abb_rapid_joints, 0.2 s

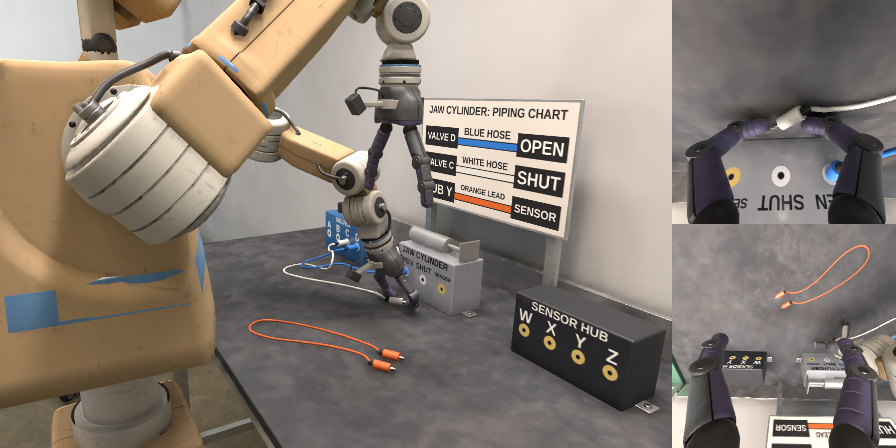R joints 135 -8 -114 66 -84 51 67, 404 -68 290, 0 0 -100, 0 100 0, 126, tips 0 -74 146, 0 74 147. L joints 90 1 -113 60 -57 -12 61, 561 113 3, 41 0 -91, 0 100 0, 36, tips 0 26 130, 0 -26 131. Torso joints 481. Base. Camera -28 -675 426, 46 85 -25, 88 -48 1
T_ROB_R: MoveAbsJ [135.1,-7.9,-113.8,65.7,-84.1,51.0,66.8], vmax, fine, tool0;
T_ROB_R: g_MoveTo 126.1;
T_ROB_R: Set_thumb [0.0,-74.4,146.1];
T_ROB_R: Set_index [0.0,73.6,146.7];
T_ROB_L: MoveAbsJ [89.8,1.3,-113.4,60.2,-56.7,-11.9,61.2], vmax, fine, tool0;
T_ROB_L: g_MoveTo 36.0;
T_ROB_L: Set_thumb [0.0,26.3,130.3];
T_ROB_L: Set_index [0.0,-26.2,130.6];
Set_torso [480.8];
Set_base [0.0,0.0,0.0];

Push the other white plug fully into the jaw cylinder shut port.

T_ROB_L: MoveAbsJ [89.6,1.3,-113.6,59.7,-56.5,-11.8,60.9], vmax, fine, tool0;
T_ROB_L: g_MoveTo 36.1;
T_ROB_L: Set_thumb [0.0,26.5,130.3];
T_ROB_L: Set_index [0.0,-26.3,130.5];
Set_base [0.2,0.0,0.0];
